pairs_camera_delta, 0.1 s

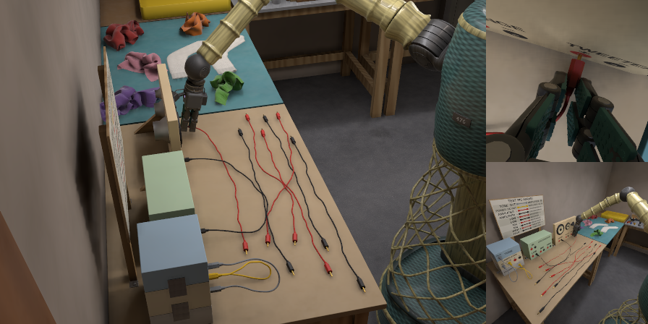R -196 -132 2134, -19 81 55, -20 -58 79, 13. Base. Camera 1193, -3 -81 -59

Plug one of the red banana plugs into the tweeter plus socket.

position x=-10 y=+1 z=-4 rotation rx=-0.4 ry=-1.4 rz=+1.1 grip=-13 | base forward=+0 left=+0 turn_left=+0.0
